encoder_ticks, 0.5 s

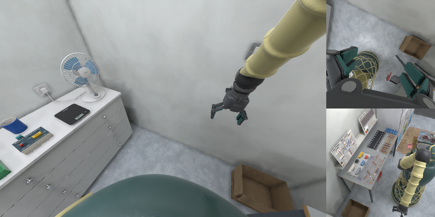R joints 162 -10 3 125 15 -37 -6, 579 -152 210, 0 0 -100, 0 -100 0, 112. Torso joints 580. Base. Head 19 44. Camera 128 27 633, 68 23 -69, 32 -95 0
3892,1930,2078,3474,2220,1626,1975,112,580,0,0,2048,2263,2546

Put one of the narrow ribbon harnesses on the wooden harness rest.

3892,1931,2076,3474,2219,1627,1974,112,580,0,0,1940,2263,2546
